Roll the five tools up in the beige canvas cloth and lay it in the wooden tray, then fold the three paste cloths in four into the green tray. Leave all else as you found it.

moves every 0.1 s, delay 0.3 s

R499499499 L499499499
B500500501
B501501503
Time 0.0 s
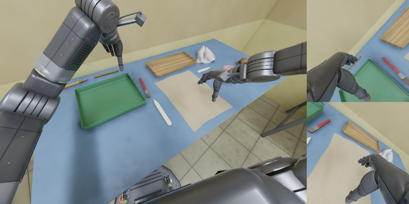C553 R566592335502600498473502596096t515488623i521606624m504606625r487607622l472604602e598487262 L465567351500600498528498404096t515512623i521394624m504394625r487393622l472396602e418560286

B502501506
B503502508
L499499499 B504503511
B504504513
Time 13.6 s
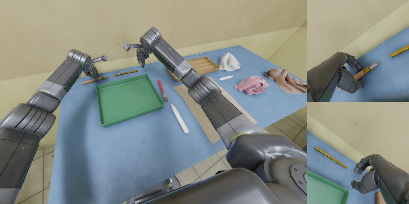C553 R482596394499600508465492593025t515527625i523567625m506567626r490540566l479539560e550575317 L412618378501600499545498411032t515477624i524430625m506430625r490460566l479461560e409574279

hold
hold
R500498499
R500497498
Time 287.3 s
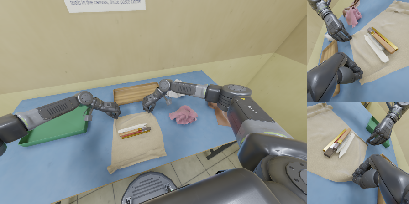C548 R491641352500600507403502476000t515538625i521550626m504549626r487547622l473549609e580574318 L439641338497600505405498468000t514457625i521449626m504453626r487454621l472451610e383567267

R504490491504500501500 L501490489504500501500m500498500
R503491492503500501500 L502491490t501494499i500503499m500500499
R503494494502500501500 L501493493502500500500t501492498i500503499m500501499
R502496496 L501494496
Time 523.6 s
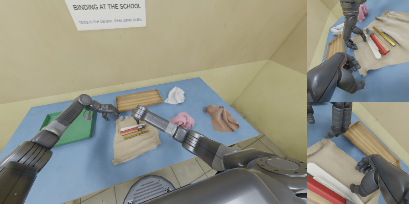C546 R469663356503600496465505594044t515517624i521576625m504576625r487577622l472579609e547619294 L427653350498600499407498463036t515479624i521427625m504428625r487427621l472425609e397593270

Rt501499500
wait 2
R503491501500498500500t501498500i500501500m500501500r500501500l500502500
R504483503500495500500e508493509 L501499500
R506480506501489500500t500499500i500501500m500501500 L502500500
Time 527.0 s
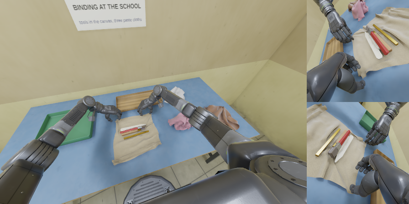C546 R483658365502600502402502481047t515516624i521577625m504578625r487578622l472580609e554600313 L429658351498600499407498463036t515479624i521427625m504428625r487427621l472425609e400595271

R501507500500500502500 L500507500501500499500
R501507500500500502500 L500507500
R500507499500500502500 L500508500
R500506499500500502500 L500507500
R501504499 L499504499500500499500
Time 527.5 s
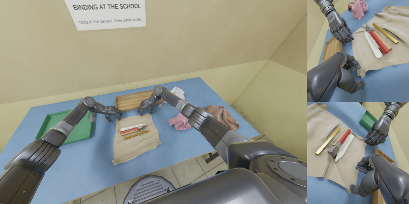C546 R484661366500600502402500481047t515516624i521577625m504578625r487578622l472580609e553601312 L429661352499600500407499463036t515479624i521427625m504428625r487427621l472425609e402596272

R500501500 L500501499
L500499499500500500500
hold
hold
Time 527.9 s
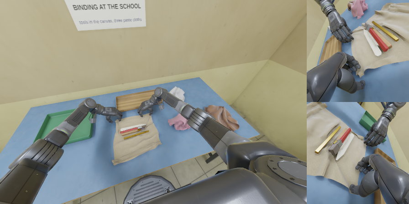C546 R483663366498600502402498481047t515516624i521577625m504578625r487578622l472580609e553601312 L429663352500600500407500463036t515479624i521427625m504428625r487427621l472425609e404596273

Rt500503500i500498500m500498500r500497500l500498500 Lt500497500i500502500m500503500r500502501l500503500
R500501498t500505500i500495500m500495500r500495500l500496500 L501499499t500494500i500505500m500505500r500504501l500505500
R499501498 Lm500505500r500504500l500505500
R498501498i500496500m500495500r500495500l500496500 L502499500t500495500i500505500m500505500r500506500l500505500
R498501498t500504500i500496500m500495500r500495500l500496500 L502499500t500496500i500505500m500505500r500506500l500505500
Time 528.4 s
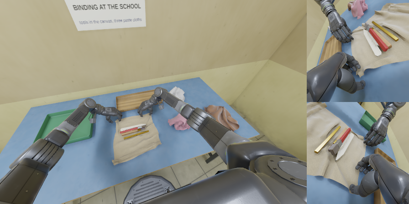C546 R483663366498600502402499481045t515516624i521577625m504577625r487577622l472579609e552601312 L429663352500600500407500463034t515478624i521428625m504429626r487428622l472427609e404596273

R497501498t500504500i500496500m500495500r500495500l500496500 Lt500496500i500505500m500505500l500505500
R497501498t500504500i500496500m500495500r500495500l500496500 L502499499t500495500i500505500m500506500r500506500l500505500
R497501497t500504500i500496500m500495500r500495500l500495500 L502499500i500505500m500506500r500506500l500505500
R498501497t500505500i500496500m500495500r500495500l500495500 L502499500t500495500i500505500m500506500r500506500l500505500
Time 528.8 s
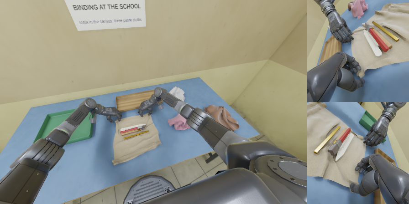C546 R482663366498600502402499481037t515519624i521572625m504571625r487571622l472575609e552601312 L429663352500600500407500463023t515472625i521434625m504435626r487434622l472432609e404596273

R498501497t500505500i500496500m500495500r500495500l501494500 L502499500t500495500i500505500m500506500r500506500l500505500
R498501498t500505500i500496500m500495500r500495500l501494500 L502499499t500495500i500505500m500506500r500506500l500505500
R498501498t500505500i500496500m500495500r500495500l500494500 L502500499t500495500i500505500m500506500r500506500l500505500
Rt500505500i500496500m500495500r500495500l500495500 Lt500495500i500505500m500506500r500506500l501505500
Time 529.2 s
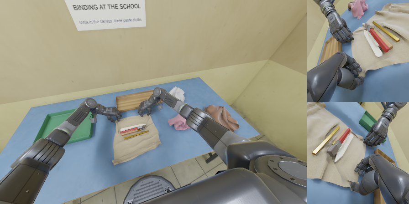C546 R481663366498600502402499481028t515522624i521566625m504565625r487565622l472569609e551601312 L430663353500600500407500463011t515468625i521440625m504442626r487441622l472439609e404596273

Rt500505500i500496500m500495500r500495500l500494500 L501500499t500494500i500506500m500506500r500506500l501506500
R500501498t500506500i500495500m500495500r500495500l500494500 Lt500494499i500506499r500505499l500506500
Rt500506500i500495500m500495500r500494500l500494500 Lt500492499i500507498l500505500
Rt500506500i500495500m500495500r500494500l500494500 L500500498t500495499i500503499m500502499
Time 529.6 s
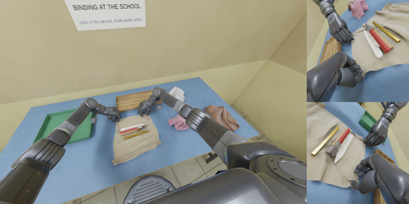C546 R480663366498600502402499481017t515528624i521561625m504558625r487558622l472561609e550601312 L430663353500600500407500463000t515462625i521446626m504450626r487449622l472445609e404596273

Rt501506500i500495500m500495500r501494500l500494500 Lt500492497i499503499m500503498
Rt501506500i500494500m500495500r501495500l500494500 Lt501487495i499506498m500505497
Rt501506500i500494500m500495500
Rt500506500i500493499 L500500499
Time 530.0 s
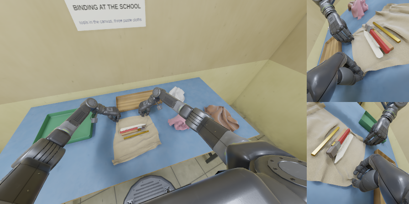C546 R480663366498600502402499481005t514534625i521556626m504552625r487551622l472554610e550601312 L431663353500600500407500463000t515460626i521450626m504451627r487453621l472451609e404596273

Rt500507499
Rt500506499
Rt501510497i499495498m500496498
Rt501514495i499492497m500495497
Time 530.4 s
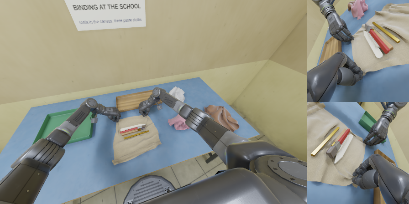C546 R480663366498600502402498481000t515537626i522551626m504548626r488547622l472549610e550601312 L431663352500600500407500463000t515458625i521450626m503452626r487453621l472451609e404596273

hold
hold
R502498499501500500500 L499497498501500501500
R503495498502500499500t501514496 L498493497502500501500
R503492498503500499500i498493497 L498491497503500502500
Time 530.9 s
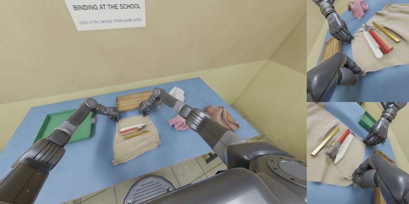C546 R480663366498600502402498481000t515538625i522549625m503548626r488547622l472549610e550601312 L431663353500600500407500463000t515458625i521450626m503452626r487453621l472451609e404596273

R502490498504500499500 L498490496503500502500
R502490499504500499500 L499490496503500502500e488497493
R503491499504500499500e509497502 L499491496503500501500
L500493498
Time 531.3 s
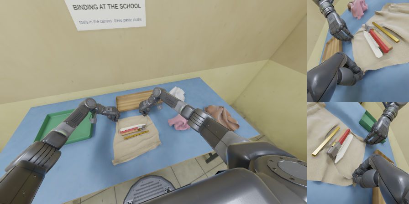C546 R481661365499600504402500481000t515540625i522550625m503548626r488547622l472549610e553602311 L430661352498600503407499463000t515458625i521450626m503452626r487453621l472451609e402597271

R501496500 L500497499501500500500
hold
hold
hold
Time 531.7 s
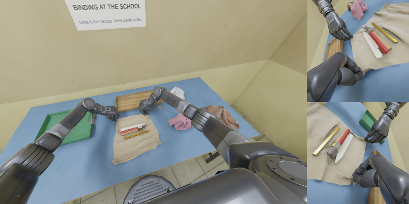C546 R482658366500600509402502481000t515540625i521550626m503549626r488547622l472549610e557601312 L429659351496600506407499463000t515458625i521450626m503452626r487453621l472451609e398596268

hold
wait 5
R503490493504500501500 L501489492504500501500
R507480485509500502500 L501480483509500503500
R511473473513500504500 L504473470513500504500
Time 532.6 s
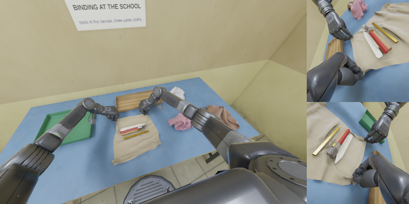C546 R482658366500600509402502481000t515540625i521550626m503549626r488547622l472549610e557601312 L429659351496600506407499463000t515458625i521450626m503452626r487453621l472451609e398596268

R512474462515500505500 L509473462515500504500
R513481458515500505500 L511479458515500504500
R512490461512500504500 L511489461513500503500
R509497470508500503500 L509497469509500502500
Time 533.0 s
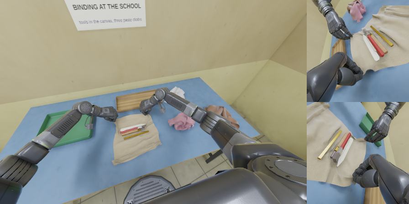C546 R484651359497598521402501482000t515540625i521550626m503549626r488547622l472549610e567603308 L430651344492598518407500463000t515458624i521450626m503452626r487453621l472451609e389596259

R506500479506500502500 L507501479506500501500
R503500489 L504501489
L502500495
hold
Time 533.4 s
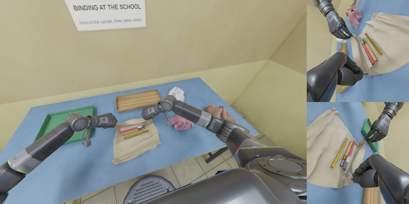C546 R488647346492592537402499482000t515540625i521550626m503549626r488547622l472549610e585606299 L433647331488593535407502463000t515458624i521450626m503452626r487453621l472451609e378596242

hold
hold
hold
hold
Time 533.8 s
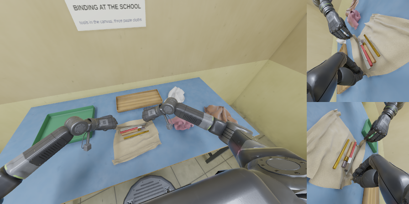C546 R488647345492592538402499482000t515540625i521550626m503549626r488547622l472549610e586606297 L434648330488593535407502463000t515458624i521450626m503452626r487453621l472451609e378597240

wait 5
R502500497504500501500 L501499497504500501500
R503501494508500502500 L501500494508500503500
R506502491513500504500 L500501490513500504500
R506502490516500505500 L500502488516500505500
R506503489518500505500 L501503487518500505500
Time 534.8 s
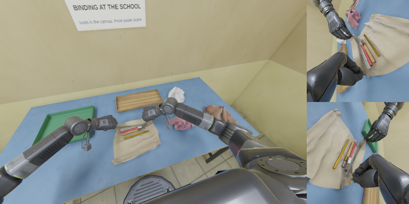C546 R489647344491591541402499482000t515540625i521550626m503549626r488547622l472549610e587607295 L434648329487592538407503463000t515458624i521450626m503452626r487453621l472451609e378597238

R505504489518500505500 L502504487518500505500
R504504490516500504500 L502504488516500505500
R504505491514500504500 L502505490514500504500
R503504494510500503500 L502504493510500503500
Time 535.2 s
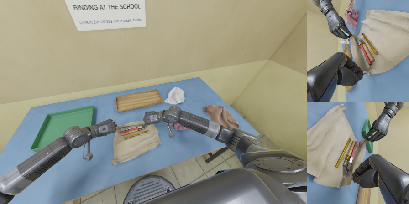C546 R490648342487581557402497481000t515541625i521550626m503549626r488547622l472549610e592609289 L434648327483582554407504464000t515458624i521450626m503452626r487453621l472451609e377599231

R503503496507500502500 L502504495507500502500
R501501498504500501500
L500501500502500501500
hold
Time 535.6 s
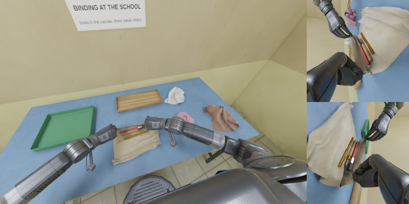C546 R491649339482568571402495480000t515542624i521549625m503548626r488547622l472549610e596613280 L434650324479570569407506465000t515458624i521450626m503452626r487453621l472451609e378604221

hold
hold
hold
hold
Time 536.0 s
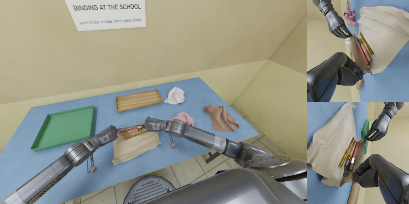C546 R492650339482566573402495480000t515542624i521550625m503548626r488547622l472549610e596614278 L434650323478566571407506465000t515458624i521450626m503452626r487453621l472451609e380605219

R500500501 L500500500
R500500502 L500500501
hold
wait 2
R502503496503500501500 L501503496502500501500
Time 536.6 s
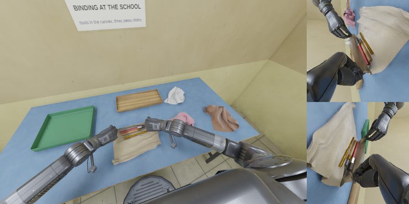C546 R492650339482566573402495480000t515542624i521550625m503548626r488547622l472549610e596614278 L434650323478567571407506465000t515458624i521450626m503452626r487453621l472451609e380605219

R503507492505500501500 L502507492505500501500
R504510489506500502500 L503511488507500502500
R504510489506500502500 L502511488507500502500
R504512489506500501500 L502513489505500502500
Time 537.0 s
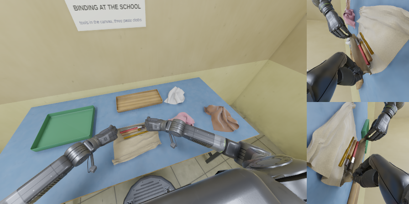C546 R492651338481564575402495480000t515542624i521550625m503548626r488547622l472549610e596615275 L435651322477565572406506465000t515458624i521450626m503452626r487453621l472451609e381607217

R503513491505500501500 L502514491504500501500
R502509495 L502510494
hold
hold
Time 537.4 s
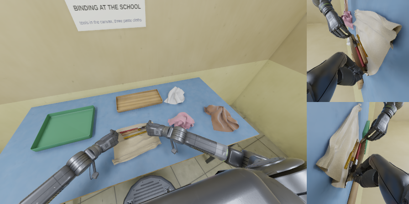C546 R493654335480558579402494480000t514543624i521550625m503547626r488547622l472549610e597617270 L435655319476559577406507466000t515458624i521450626m503452626r487453621l472451609e384610211

hold
hold
hold
hold
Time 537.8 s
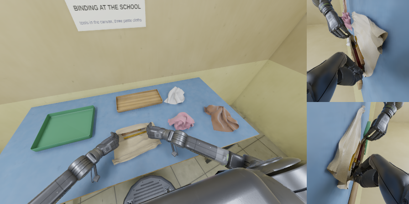C546 R494657334480556580402494479000t514543624i521550625m503547626r488547622l472549610e597618267 L436658317476557578406507466000t515458624i521450626m503452626r487453621l472451609e386612209

hold
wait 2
Ri499492497
hold
hold
